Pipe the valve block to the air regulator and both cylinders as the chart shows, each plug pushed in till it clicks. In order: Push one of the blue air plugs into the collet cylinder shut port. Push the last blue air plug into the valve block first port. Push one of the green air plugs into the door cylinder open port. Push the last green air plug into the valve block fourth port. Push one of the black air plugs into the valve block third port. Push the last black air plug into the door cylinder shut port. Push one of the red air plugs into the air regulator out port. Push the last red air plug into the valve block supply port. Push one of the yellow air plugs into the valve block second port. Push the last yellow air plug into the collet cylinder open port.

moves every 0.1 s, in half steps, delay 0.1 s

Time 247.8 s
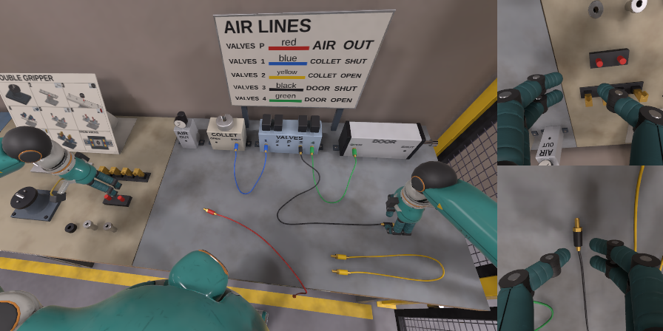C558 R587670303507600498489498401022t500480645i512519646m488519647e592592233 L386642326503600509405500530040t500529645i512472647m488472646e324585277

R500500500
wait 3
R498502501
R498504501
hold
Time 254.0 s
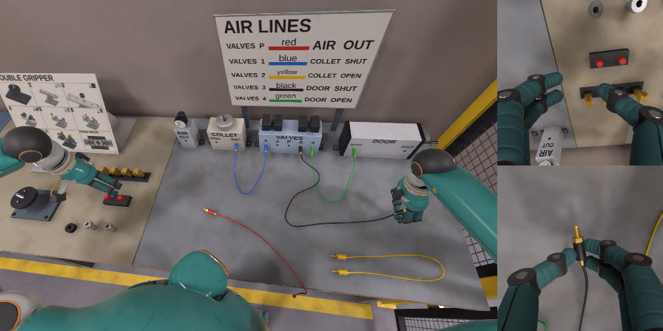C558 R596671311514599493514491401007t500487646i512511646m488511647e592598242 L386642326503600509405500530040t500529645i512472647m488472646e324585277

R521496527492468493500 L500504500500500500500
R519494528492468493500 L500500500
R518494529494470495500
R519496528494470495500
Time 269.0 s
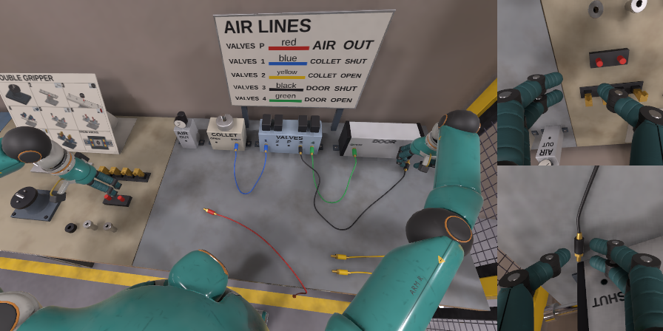C558 R618674351507598517412499547022t500480645i512519646m488519647e573613279 L386642326503600510405500530040t500529645i512472647m488472646e324585276

R503518500
R500520500
R500518500
R500512500
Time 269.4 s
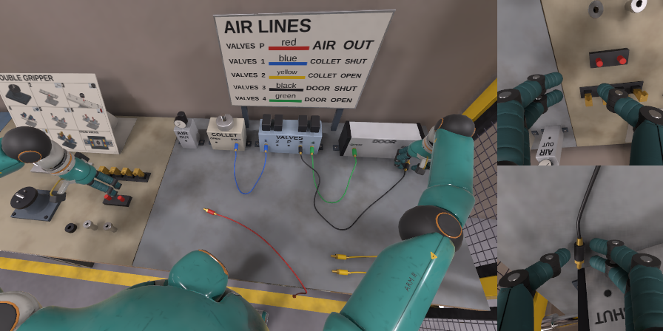C558 R618678351507598517412498547022t500480645i512519646m488519647e572615280 L386642326503600510405500530040t500529645i512472647m488472646e324585276

R500506500
hold
Rt500504500i500497500m500495499
Rt500505500i500496500m500494499
Rm500494500
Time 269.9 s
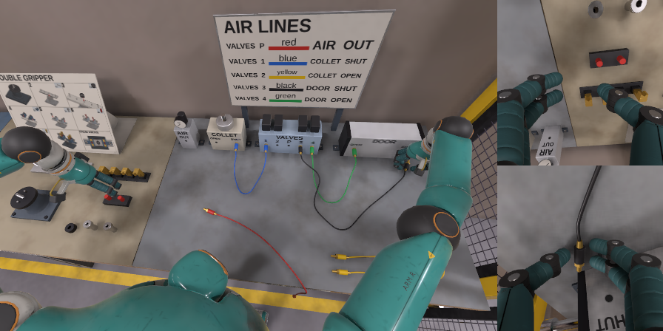C558 R618678351507598517412498547019t500482645i512518646m488517647e572615280 L386642326503600510405500530040t500529645i512472647m488472646e324585276

Rt500505500i500496500m500495500
Rt500505500i500495500m500496500
Rt500505500m500495500
Rt500499500i500495500m500495500
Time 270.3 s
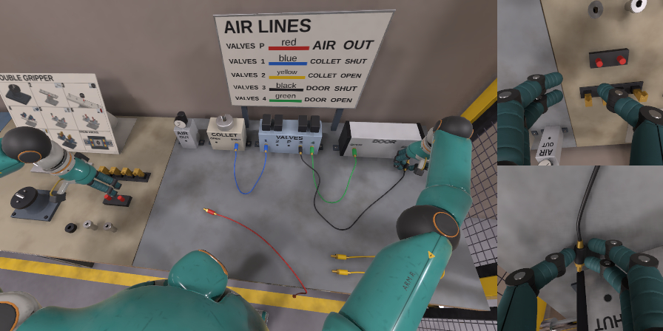C558 R618678352507598517412498547010t500487645i512517647m488512647e572615280 L385642326503600510405500530040t500529645i512472647m488472646e324585276

Ri500494500m500500499
hold
Ri500494500m500501500
Ri500493499
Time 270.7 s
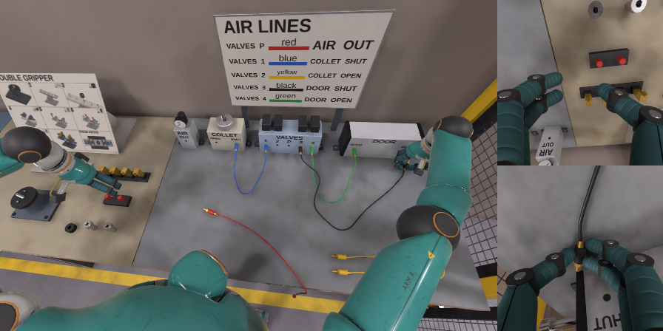C558 R618678352507598517412498547010t500486646i512514647m488511646e572615280 L385642326503600510405500530040t500529645i512472647m488472646e324585276

Ri500493499m500501500
Ri500493499
Rt500501500i500497499m500498500
Rt500505498i500495498m500496499
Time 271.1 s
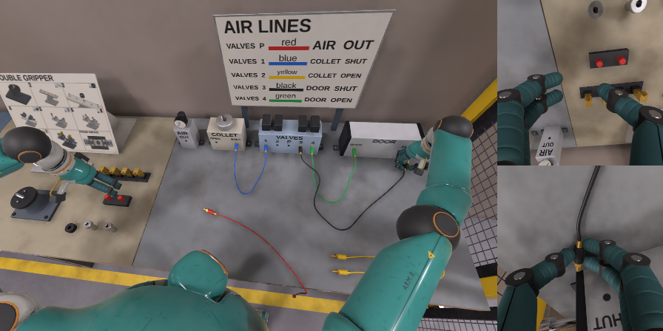C558 R618678352507598517412498547009t500485646i512511648m488512646e572615280 L385642326503600510405500530040t500529645i512472647m488472646e324585276

Rt500508497i500493497m500493498
Rt500505498i500494498m500496499
hold
Rm500497499
